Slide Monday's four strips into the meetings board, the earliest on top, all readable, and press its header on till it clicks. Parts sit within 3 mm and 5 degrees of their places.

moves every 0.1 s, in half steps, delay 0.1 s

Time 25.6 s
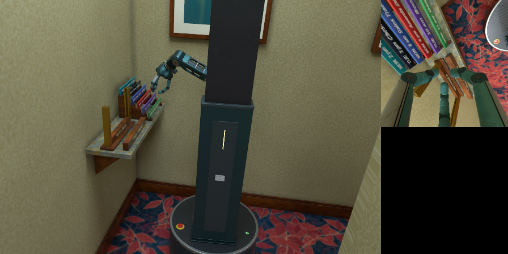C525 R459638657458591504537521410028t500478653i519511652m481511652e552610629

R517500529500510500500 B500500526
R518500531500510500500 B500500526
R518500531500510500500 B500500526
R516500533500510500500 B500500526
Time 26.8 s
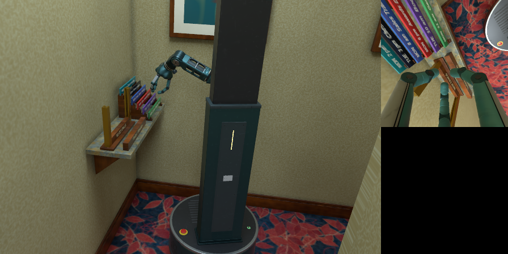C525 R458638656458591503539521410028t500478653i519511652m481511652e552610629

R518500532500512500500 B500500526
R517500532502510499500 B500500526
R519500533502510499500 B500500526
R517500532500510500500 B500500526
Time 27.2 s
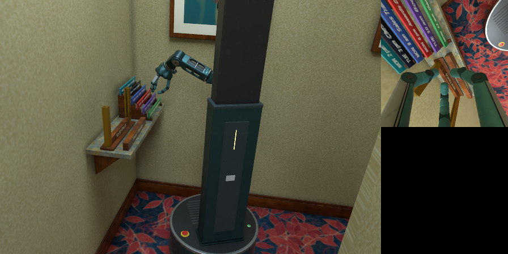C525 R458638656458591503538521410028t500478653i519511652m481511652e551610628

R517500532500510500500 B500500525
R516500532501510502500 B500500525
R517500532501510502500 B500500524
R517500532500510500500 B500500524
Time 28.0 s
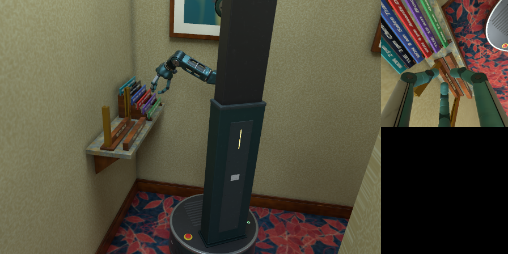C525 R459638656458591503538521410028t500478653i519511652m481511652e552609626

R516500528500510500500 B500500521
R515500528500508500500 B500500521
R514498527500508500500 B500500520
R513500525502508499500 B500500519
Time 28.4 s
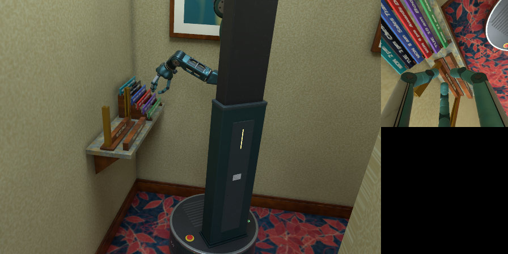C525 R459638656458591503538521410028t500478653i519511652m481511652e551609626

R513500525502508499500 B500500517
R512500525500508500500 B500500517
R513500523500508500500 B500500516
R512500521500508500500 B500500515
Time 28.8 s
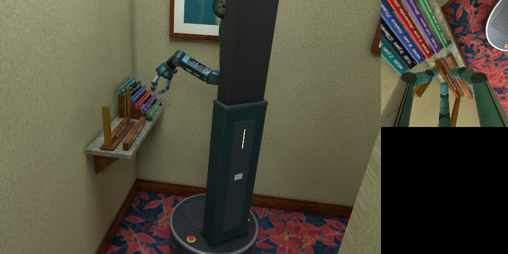C525 R459638657458591504537521410028t500478653i519511652m481511652e551609625

R511500519500506500500 B500500514
R510500518500506500500 B500500514
R510500518500506500500 B500500513
R508500518500506500500 B500500511
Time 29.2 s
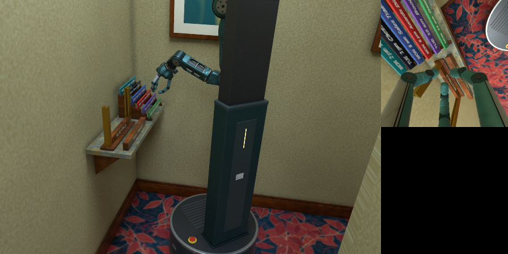C525 R459638657458591504537521409028t500478653i519511652m481511652e551609624

R507500517500504500500 B500500510
R509500514502504499500 B500500509
R508500512502504499500 B500500508
R506500513500504500500 B500500507
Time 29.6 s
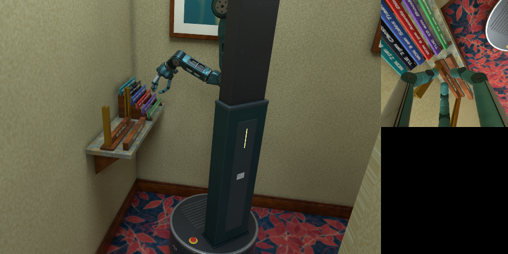C525 R460638658458591504536521409028t500478653i519511652m481511652e551609624

R505500511500504500500 B500500506
R505498509500504500500 B500500505
R504500507 B500500504
R504500507500502500500
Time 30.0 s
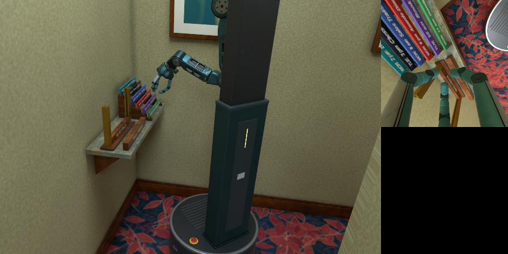C525 R460638659458591505535521409028t500478653i519511652m481511652e551609623

R504500505 B500500502
R503500505500502500500
hold
R501500502
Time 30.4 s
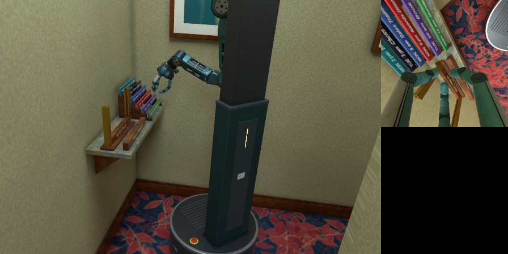C525 R460638659458591505535521409028t500478653i519511652m481511652e551609623

hold
R501500502
hold
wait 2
R489508522499500498500
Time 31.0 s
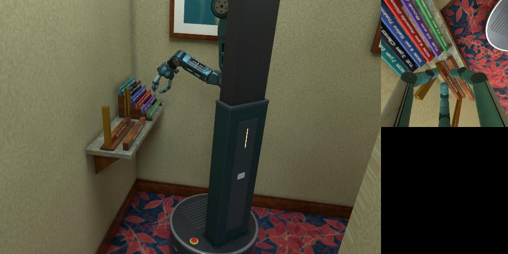C525 R460638660458591505535521409028t500478653i519511652m481511652e551609623

R476516548499500496500
R462524574498502494500
R455526589500502494500
R453530595500502494500
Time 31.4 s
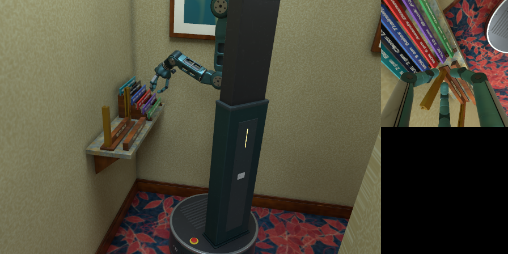C525 R454643673461592504535519408028t500478653i519511652m481511652e540610626

R455532595500500494500
R455532593500502494500
R456530591500502494500
R454528585500502494500
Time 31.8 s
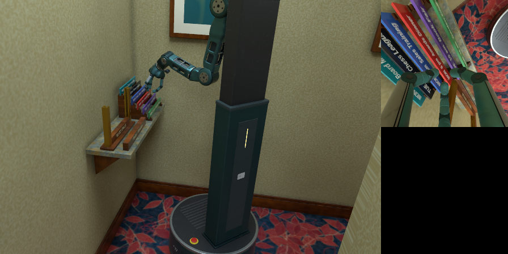C525 R445649692466594504535517408028t500478653i519511652m481511652e525608637

R457528580500502494500
R465522563501500496500
R476516544501500498500
R489508520
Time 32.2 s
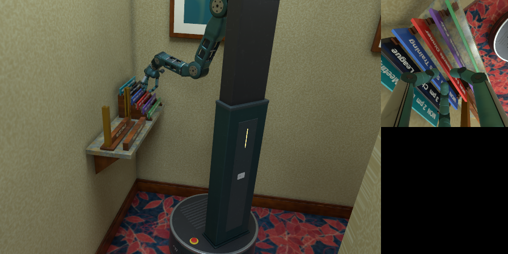C525 R437654705469595504535515408028t500478653i519511652m481511652e514603646

hold
hold
hold
R498500501
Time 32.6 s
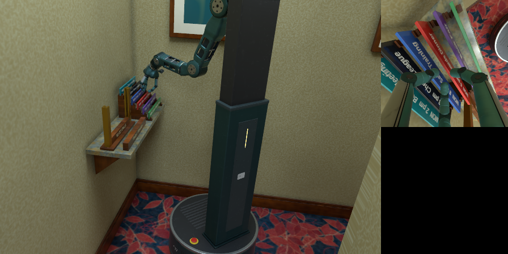C525 R437654706469595504535516408028t500478653i519511652m481511652e513603647

hold
R498502499
R493512488
R484524477
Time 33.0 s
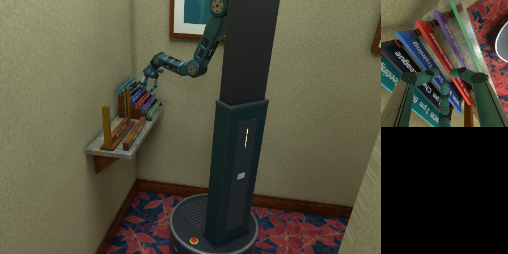C525 R436655705469595504535516408028t500478653i519511652m481511652e513603647

R484530477499498498500
R485530483
R492528492
R499526496
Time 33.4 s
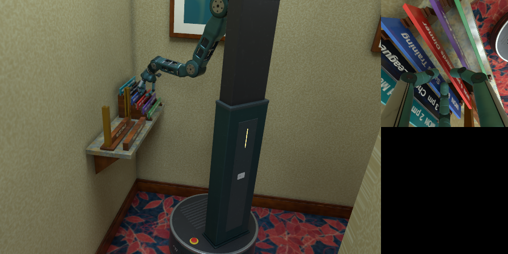C525 R433661702470595504536515408028t500478653i519511652m481511652e511602646

R502526499
R502526499
R502518499
R500506500
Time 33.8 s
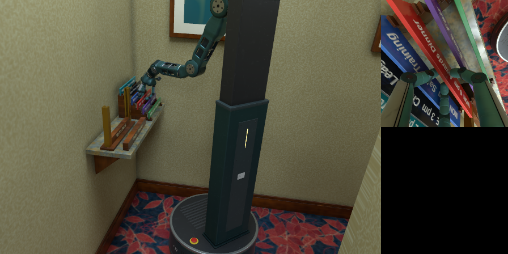C525 R434666701470595504536515408028t500478653i519511652m481511652e511602646

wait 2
Rt500503500i498499500m502499500
Rt500505500i496498500m504498500
Rt500505500
Rt500505500i496498500m504498500
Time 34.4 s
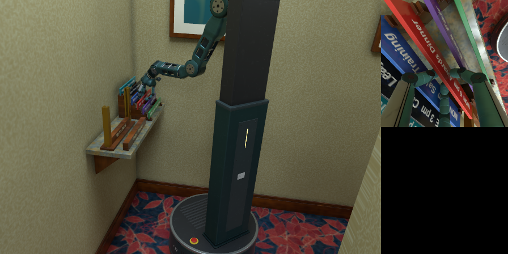C525 R434666701470595504536515408022t500482653i517510652m483510652e511602646

Rt500505500i496498500m504498500
Rt500505500i496498500m504498500
Rt500505500i500500499m504498500
Rt500506499i500500499m504498500
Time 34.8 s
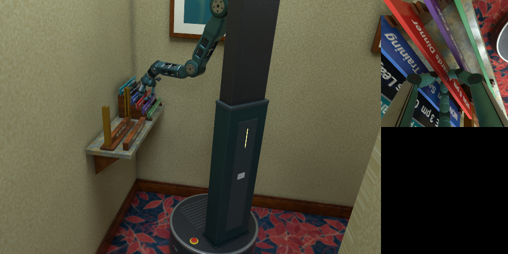C525 R434666701470595504536515408014t500487653i515509653m487507652e511602646

Rt500506499m504497500
Rt500506500m505497500
Rt500505500i499500500m505497500
Rm505497500
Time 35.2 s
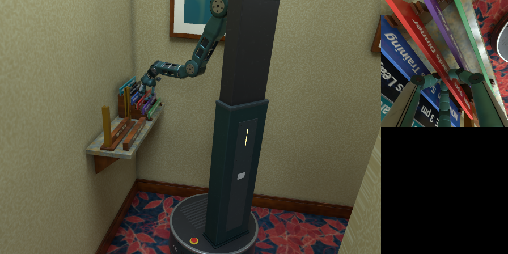C525 R434666701470595504536515408008t500492653i516509653m492505653e511602646

Rt500507496i491495496m508495495
R500498500t500519487i476486485m523487482
R501480498t500529478i465480471m533481467
R501458498t500530476i463479468m535480464
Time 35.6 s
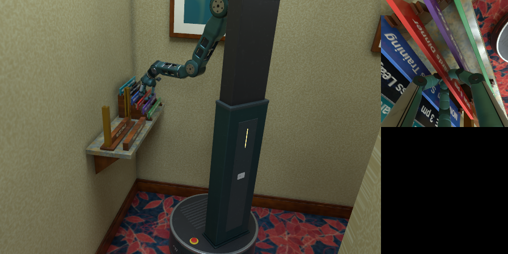C525 R434666701470595504536515408003t500494652i514508652m494503652e511602646

R501444498t500530477
R506436498
R508420498501500496500
R509404495500500494500
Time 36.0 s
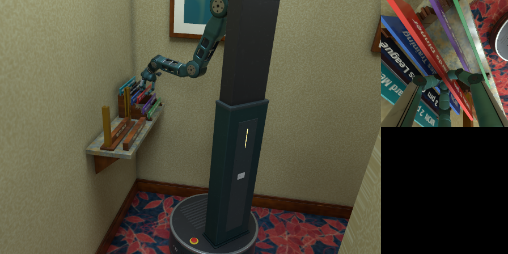C525 R435654701470595504536515408002t500495652i513508651m495503652e513603645

R507394494498500494500
R503394489498500494500
R498398476498500492500
R493410458497500490500i468482472
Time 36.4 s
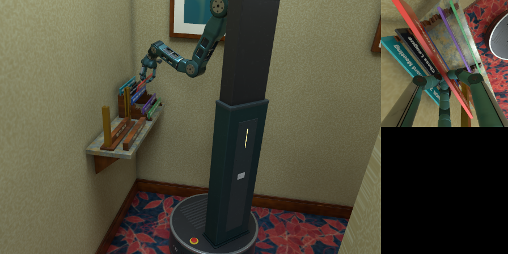C525 R436633699473596504536514408000t500495652i506503647m495503651e509601646

R485434436497500490500i474485477
R477458415499500490500t500500501i507504506m501500501
R473480400499498490500t500501501i504502505m502499501
R468492395497500490500
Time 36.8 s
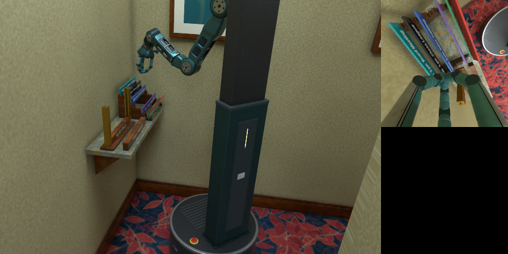C525 R433621685480598504537511408000t500493653i507504649m494504653e503600642

R467498391497500490500i499499502
R465498391497500490500i497498501
R467498391497500490500i496498500
R465498391498500492500i495497499
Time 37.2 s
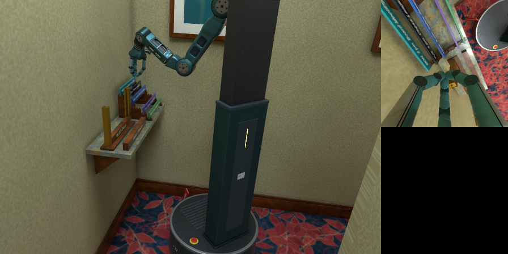C525 R426620663486599502537507408000t500493654i508505653m493504654e496597633

R466498395498500492500t500514492i485492490m518490488
R467498399498500492500t500523485i475486480m528484478
R469504401497500490500t500529479i469482471m535480468
R471508400498500492500t500533475i465480465m539478461
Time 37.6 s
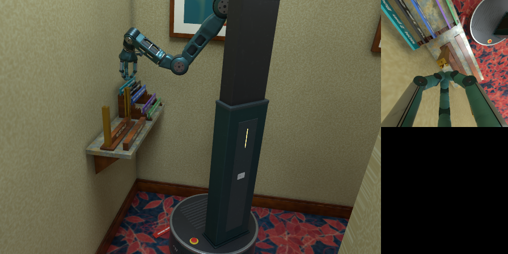C525 R420620641492600502538505407000t500494653i506503652m494503653e489593624

R475508405498500492500m538478461
R477506413498498494500
R482506426499500496500
R486508442499500498500
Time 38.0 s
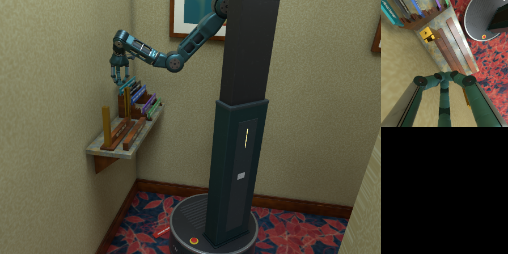C525 R415622623497600501538502408000t500494653i505503651m495503653e484588616

R492510455
R495510464
R499508480
R500502492
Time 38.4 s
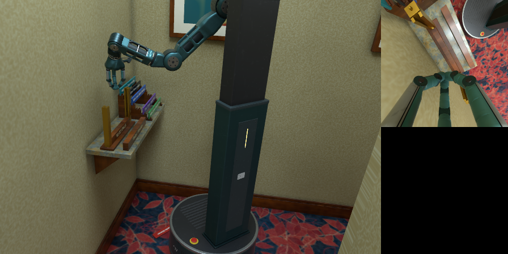C525 R413624614498600501538502408000t500494653i505503651m495503653e482586612

hold
hold
hold
R502496506506502498500
R503494510514504498500
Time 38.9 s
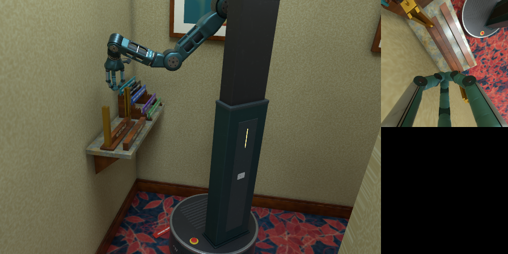C525 R413624614498600502538503407000t500494653i505503651m495503653e482586612

R502494508512504499500
hold
hold
hold
R500502500
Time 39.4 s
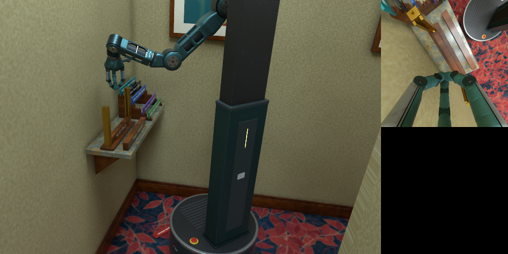C525 R413623615498600507536507407000t500494653i505503651m495503653e482585611

R500506500
R500508500e498508501
hold
hold
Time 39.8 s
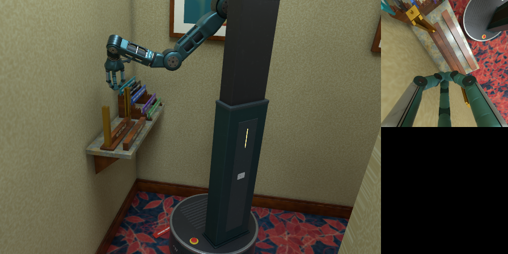C525 R413624615499600507536507407000t500494653i505503651m495503653e482586611

hold
hold
B498500500
B489500500
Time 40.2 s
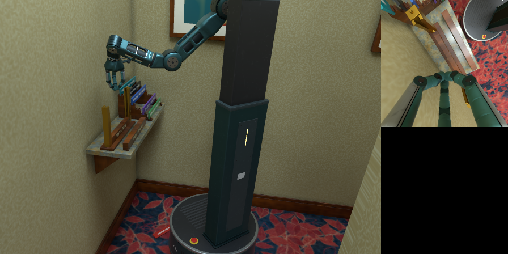C525 R413624615499600507536507407000t500494653i505503651m495503653e482586610

B474500500
B459500500
B454500500
B460500500
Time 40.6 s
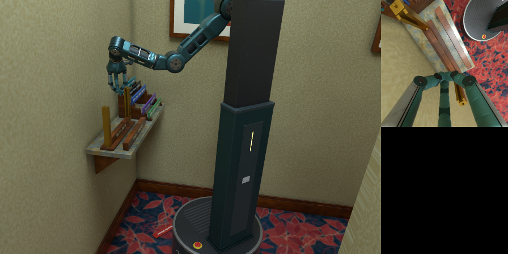C525 R421624603499600507536507407000t500494653i505503651m495503653e489586599

B475500500
hold
hold
hold
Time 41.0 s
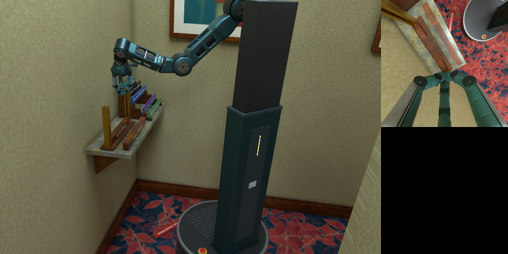C525 R425624597498600508536508407000t500494653i505503651m495503653e493586593

hold
hold
hold
hold
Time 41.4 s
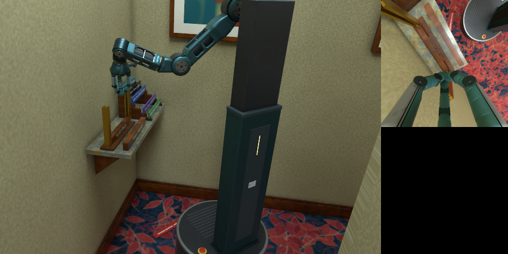C525 R425624597498600507536508407000t500494653i505503651m495503653e493586594

hold
hold
R505512509497510503500t500527479i470483471m533481467
R516524512492520508500t500505492i490494489m512493487
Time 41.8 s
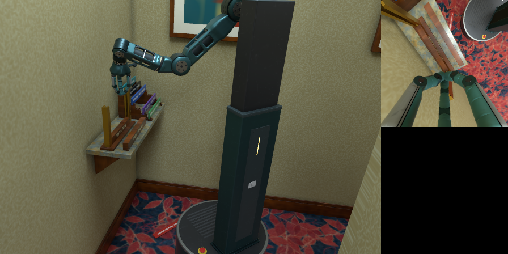C525 R424625599498600506534507406000t500494653i505503651m495503653e493586594

R527538522487534514500t500477500i517510500m484509498
R532548533484546519500t500473500i527515502m473515500
R537554544481556522500
R540556547479560522500t500485501
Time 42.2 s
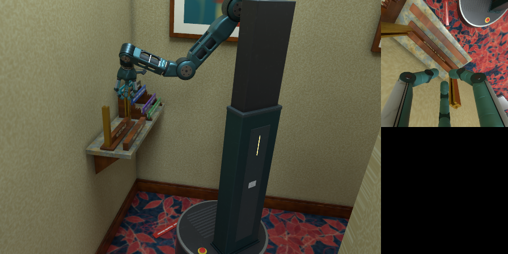C525 R430634604486599498504499400044t500470652i526515652m474515652e501594600

R539554545480560520500
R540552541480562520500
R539550539480562520500
R540550541480564518500
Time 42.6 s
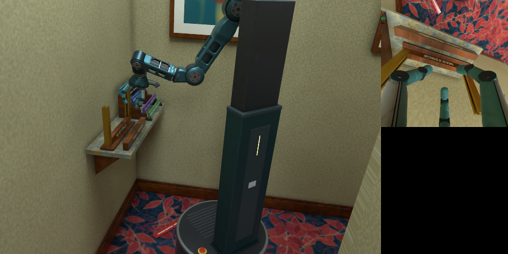C525 R438645613470595494463482409058t500463653i532518653m468518652e513602606

R538550542479564516500
R535548538479564514500
R537544536480564511500
R538540535480564511500
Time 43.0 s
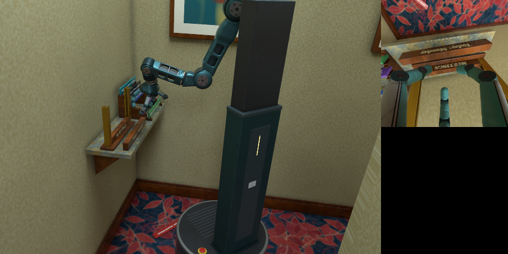C525 R445654621458591497430465438058t500463653i532519653m468519652e522606610

R538540533480564510500
R537542531479564508500
R537542529479564506500
R539544529478564504500
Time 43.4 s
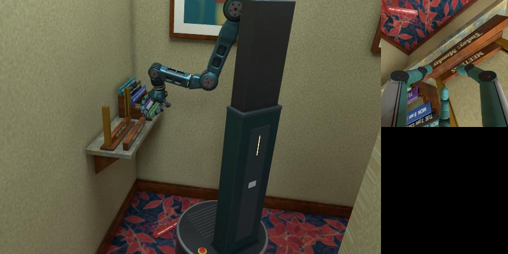C525 R453663628452588505413454480058t500463653i532519653m468519652e530608612

R539542529480566501500
R535542530479566499500
R535542532479564499500
R535542532479564497500
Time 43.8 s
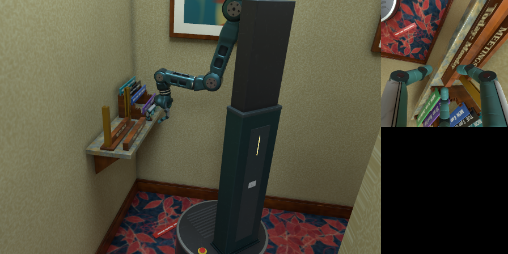C525 R460672634456589513416454528058t500463653i532519653m468519652e534609614

R535540530479564497500
R534540528480564495500
R535540530480564495500
R534538532480566493500
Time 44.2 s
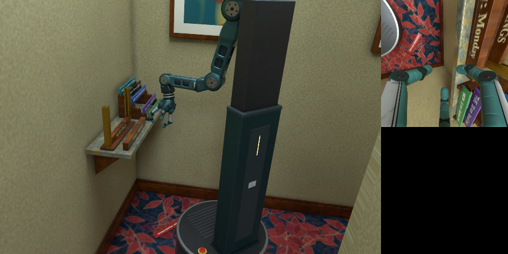C525 R468680640466592518437464569058t500463653i532519653m468519652e536609616

R534536534480566493500
R536534534480564493500
R538534535480564493500
R539534537481564493500
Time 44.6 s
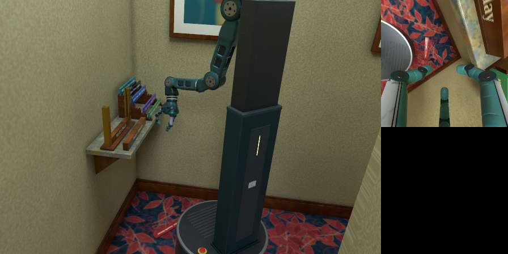C525 R475688647479596516474478594058t500463653i532519653m468519652e536609619

R535532536481562493500
R534528532483558492500
R528520528486550493500
R522514521488540495500
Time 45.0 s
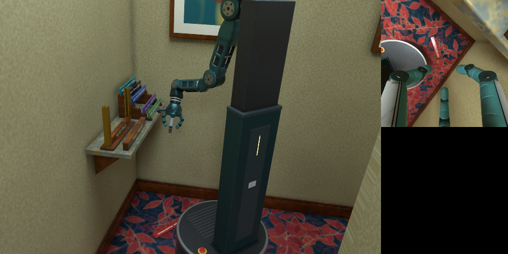C525 R483694654490599511514491599058t500463653i532519653m468519652e535608624

R514510513491528498500
R508508508495520497500
R505506505498510499500
hold
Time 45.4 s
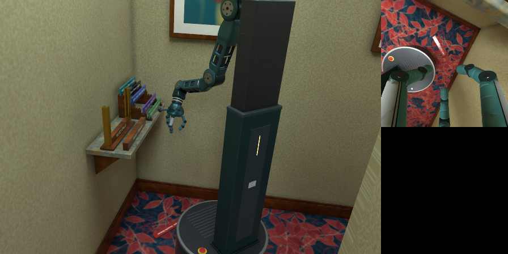C525 R485695656493600507529495596058t500463653i532519653m468519652e535608626

hold
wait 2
R500506500e500506500
R500514500e500514500
R500522500e500524500
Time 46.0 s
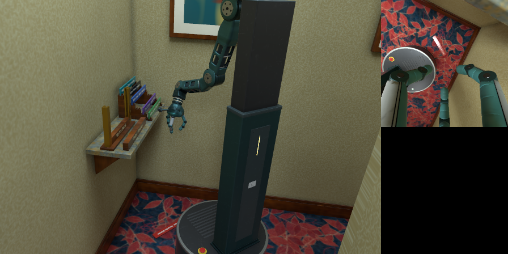C525 R485696656493599507529495596058t500463653i532519653m468519652e535609626

R498528501e500530500
R500536500e500538500
R500542500e500542500
R500548500e499544502
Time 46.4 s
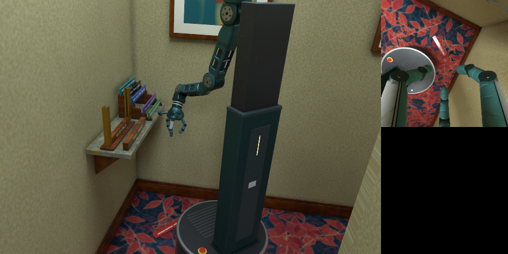C525 R485703656493599507529495596058t500463653i532519653m468519652e535616626

R500554500e495542505
R500552500e495542505
R500546500e498542501
R500542500e500544500
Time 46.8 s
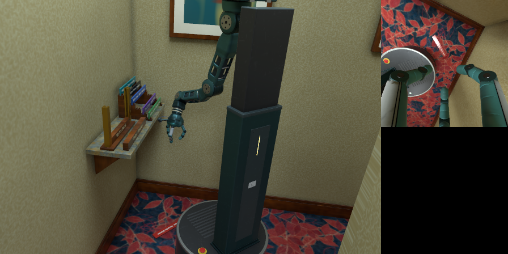C525 R485714656493599507529495596058t500463653i532519653m468519652e534625627

R500542500e502544499
R500544500e500544500
R500544500e500544500
R500542500e502544499
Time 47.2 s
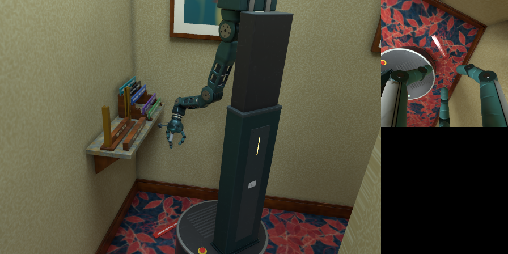C525 R485722656493599507529495596058t500463653i532519653m468519652e534634627

R500544500e500544500
R502544499e500544500
R500542500e502544499
R500544500e500544500
